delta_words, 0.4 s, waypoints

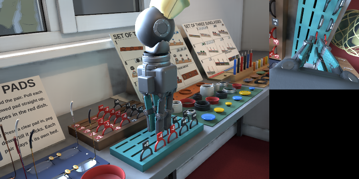R 42 257 533, 0 100 0, 70 0 -71, 13. Camera 294, -2 30 96, 100 8 0

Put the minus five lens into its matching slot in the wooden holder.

R left 1 up 1 close 13
